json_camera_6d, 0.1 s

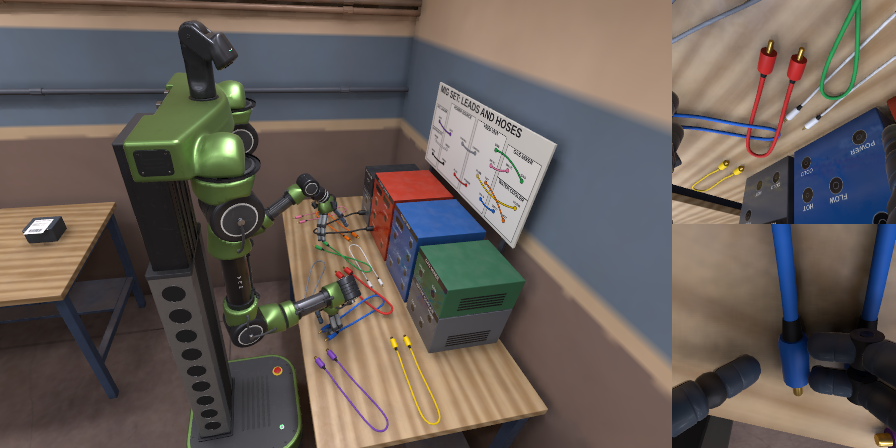R -42 380 1309, -14 88 46, 67 42 -61, 27, tips 0 -22 129, 12 21 130, -12 21 130. L -9 28 1486, 23 92 32, 68 -39 62, 126, tips 0 75 146, 12 -74 147, -12 -74 147. Base. Camera 1061, 4 -83 -56
{"right": {"position": [-0.042, 0.380, 1.309], "rotation": [0.726, -0.220, 0.651, 0.672, 0.424, -0.607], "gripper": 0.027, "thumb": [0.000, -0.022, 0.129], "index": [0.012, 0.021, 0.130], "middle": [-0.012, 0.021, 0.130]}, "left": {"position": [-0.009, 0.028, 1.486], "rotation": [-0.693, -0.071, 0.717, 0.682, -0.386, 0.621], "gripper": 0.126, "thumb": [0.000, 0.075, 0.146], "index": [0.012, -0.074, 0.147], "middle": [-0.012, -0.074, 0.147]}, "base": [0.000, 0.000, 0.000]}

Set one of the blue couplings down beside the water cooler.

{"right": {"position": [-0.047, 0.380, 1.313], "rotation": [0.727, -0.219, 0.651, 0.671, 0.427, -0.606], "gripper": 0.026, "thumb": [0.000, -0.023, 0.129], "index": [0.012, 0.021, 0.131], "middle": [-0.012, 0.022, 0.131]}, "left": {"position": [-0.009, 0.028, 1.486], "rotation": [-0.693, -0.071, 0.717, 0.682, -0.386, 0.621], "gripper": 0.126, "thumb": [0.000, 0.075, 0.146], "index": [0.012, -0.074, 0.147], "middle": [-0.012, -0.074, 0.147]}, "base": [0.000, 0.000, 0.000]}
